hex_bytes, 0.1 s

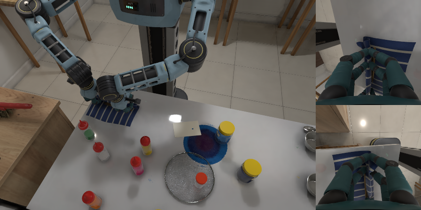R -309 696 565, -5 96 27, 30 -24 92, 0, tips 19 -3 132, 19 8 133, -19 3 132, -19 -11 134. L -163 698 521, 11 92 37, -27 38 -88, 0, tips 19 6 132, 19 -5 132, -19 -7 132, -19 8 132. Base. Camera 735, -3 80 59, 100 4 0

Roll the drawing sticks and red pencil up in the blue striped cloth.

80B7DA80C7617F17E0FFF80080080080080080080080080080080080080181780A800800800FEB800800800800800800800800800800800800800800800
